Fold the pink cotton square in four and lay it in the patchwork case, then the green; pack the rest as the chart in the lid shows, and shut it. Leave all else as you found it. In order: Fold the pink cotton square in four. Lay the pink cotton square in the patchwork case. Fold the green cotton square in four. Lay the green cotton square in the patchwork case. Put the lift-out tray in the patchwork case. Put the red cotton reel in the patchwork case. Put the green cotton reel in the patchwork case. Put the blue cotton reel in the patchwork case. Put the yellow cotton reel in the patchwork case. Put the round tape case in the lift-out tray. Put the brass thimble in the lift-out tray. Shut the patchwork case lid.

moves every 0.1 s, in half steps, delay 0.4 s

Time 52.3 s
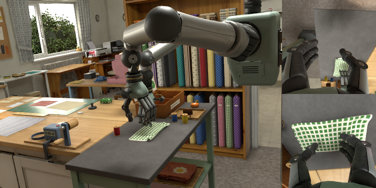C514 R495623594500600500451500413059t500461645i523537646m500537646r477537647e551523635 L486591513501600500413501549059t500539645i523463647m500462647r477462647e513506449

L504498503
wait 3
R503504498
R506516494498498501500
R507526492499496503500
R505530493499496503500
R506530494498496501500
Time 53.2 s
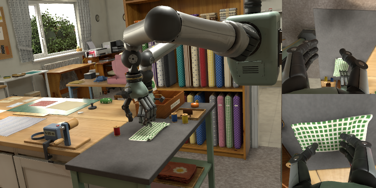C514 R495623594500600500451500413059t500461645i523537646m500537646r477537647e551524635 L486591514501600500413501549059t500539645i523463647m500462647r477462647e513506449

R503528498
R503522498
R504514500
Rr500501500
R503510501
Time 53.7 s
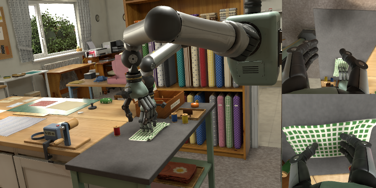C514 R496631592499600499454499411059t500461645i523537646m500537646r477537647e551529634 L486592514501600500413501549059t500539645i523463647m500462647r477462647e513506449

R503508501m500501500
R504506500500500500500 L501498502
hold
Ri500501501
Rt500501501r500502501
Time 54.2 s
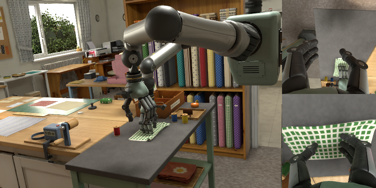C514 R496632592499600499454499411060t500460644i523537646m500537646r477537646e551529633 L486591514501600500413501549059t500539645i523463647m500462647r477462647e513506449

Rm500502501
Rt500503500i500497500m500497500r500497500
R503506501t500505500i500495500m500495500r500495500
Rr500495500
Rt500505500i500495500m500495500r500495500
Rt500505500i500495500m500495500r500495500
Rt500505500i500495500m500495500r500495500
Rt500505500i500495500m500495500r500495500
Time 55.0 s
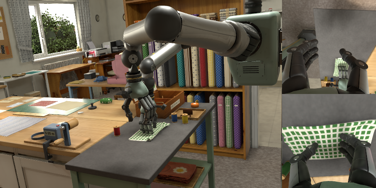C514 R496632592499600500454499411056t500461645i523535647m500535647r477535647e551529633 L486591514501600500413501549059t500539645i523463647m500462647r477462647e513506449

Rt500505500i500495500m500495500r500495500
R505504502502500499500t500505500i500495500m500495500r500495500
R505506502t500505500i500495500m500495500r500495500
Rt500505500i500495500m500495500r500495500
Rt500505500i500495500m500495500r500495500
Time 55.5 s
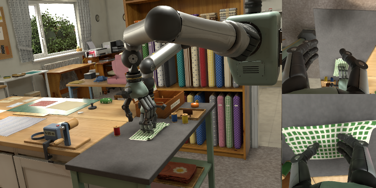C514 R496632592499600500454499411047t500465645i523529647m500529647r477530647e551529633 L486591514501600500413501549059t500539645i523463647m500462647r477462647e513506449

Rt500505500i500495500m500495500r500495500
Rt500505500i500495500m500495500r500495500
Rt500505500i500495500m500495500r500495500
Rt500505500i500495500m500495500r500495500
Rt500505500i500496500m500495500r500495500
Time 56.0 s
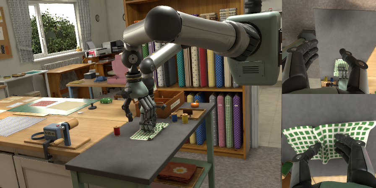C514 R496632592499600500454500411035t500470645i523523646m500523646r477523647e550529633 L486591514501600500413501549059t500539645i523463647m500462647r477462647e513506449

Rt500505500i500496500m500495500r500495500
Rt500505500i500496500m500495500r500495500
Rt500505500i500496500m500495500r500495500
Rt500505500i500496500m500495500r500495500
Rt500505500i500496500m500495500r500496500
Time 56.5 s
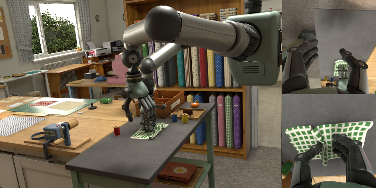C514 R496632592499600501454500411023t500475645i523516646m500516646r477516646e550529633 L486591514501600500413501549059t500539645i523463647m500462647r477462647e513506449

Rt500505500i500496500m500495500r500496500
Rt500505500i500496500m500495500r500496500
Ri500496500m500495500r500496500
Rt500505500i500496500m500495500r500496500
Rt500499500i500496500m500495500r500495500
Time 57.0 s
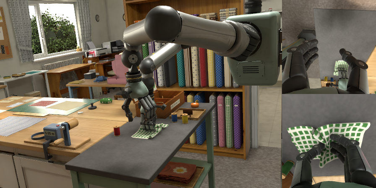C514 R496632592500600501454500411011t500480645i523511646m500509646r477509646e550529633 L486591514501600500413501549059t500539645i523463647m500462647r477462647e513506449

Rt500499500i500496500m500495500r500495500
Ri500496500
Rt500501500i500498500m500499500r500500499
Rt500506498i500499499m500497498r500499499
Rt500511496i500497498m500495497r500496498
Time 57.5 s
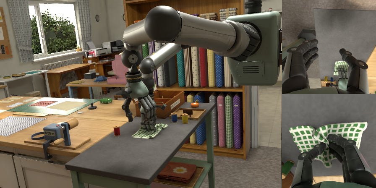C514 R496631592499600501454500411004t500482645i523505646m500504647r477503647e550529632 L486591514501600500413501549059t500539645i523463647m500462647r477462647e513506449

Rt500514495i500495498m500493497r500494498
Ri500496498
hold
Rr500498499
R504506500
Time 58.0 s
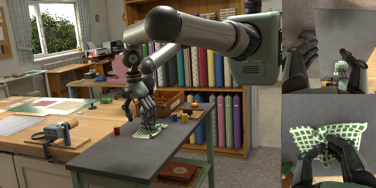C514 R496632592500600501454500411001t500484644i523501645m500502646r477498645e550529633 L486591514501600500413501549059t500539645i523463647m500462647r477462647e513506449

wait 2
R503478501
R503452501
R503420501
R504396500t500510496r500498499e504420495
R503380501i500498500m500490496e509402491
R503376505e516402491
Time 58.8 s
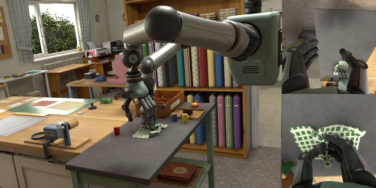C514 R496628592500600501454500411000t500486644i523499644m500504647r477496644e551526634 L485592514501600500413501549059t500539645i523463647m500462647r477462647e513506449

R505386529r500499500e525406500
R506406561e532422516
R509436594499498498500t500509496m500489495e536452540
R512466615e534478552
R513480621e536488556
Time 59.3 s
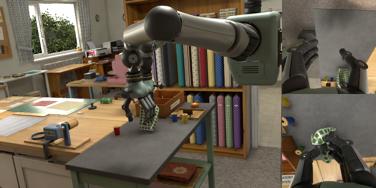C514 R496599593499600501454500411000t500488643i523498644m500505648r477495644e555501635 L486591513501600500413501549059t500539645i523463647m500462647r477462647e513506449

R511482622e534490548
R515484622
R518486618500498500500
R523486620
R530490619
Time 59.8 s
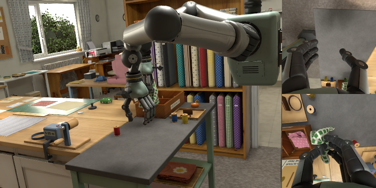C514 R497586621500600500454500411000t500488643i523497644m500505648r477495644e566493649 L486591514501600499413501549059t500539645i523463647m500462647r477462647e513506449

R536492617502500499500
R541494615503500498500
R547496604505500497500
R546496591
R536498569
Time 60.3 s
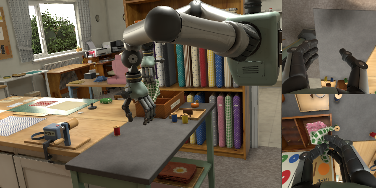C514 R503583654500600500455500411000t500488643i523497644m500505648r477495644e577492662 L486591514501600500413501549059t500539645i523463647m500462647r477462647e513506449

R525500545502500499500
R513498520
R505498504
hold
hold
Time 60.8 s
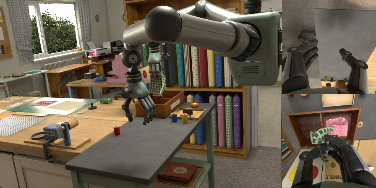C514 R513582679502600502455502411000t500488643i523497644m500505648r477495644e585493669 L486591514501600500413501549059t500539645i523463647m500462647r477462647e513506449

hold
hold
R504498500
hold
hold
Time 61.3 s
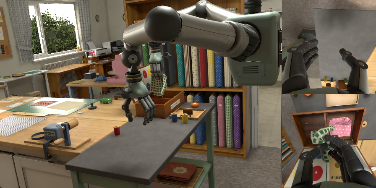C514 R513582680502600503455503411000t500488643i523497644m500505648r477495644e585493669 L486591514501600500413501549059t500539645i523463647m500462647r477462647e513506449

hold
R515500519504500500500
R527504540506500499500e507498505
R536514556506502499500e509500509
R536528560508502498500e507512512
R525544541509500495500
R511554515509500495500
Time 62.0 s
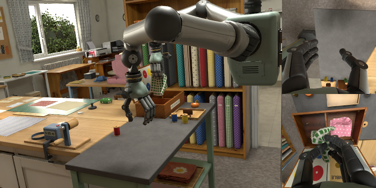C514 R515582683502600505455505411000t500488643i523497644m500505648r477495644e587492670 L486591514501600500413501549059t500539645i523463647m500462647r477462647e513506449

R492548482510500497500
R480538456508500498500
R475532443505500497500
R475532443505500497500
R474536446505500497500
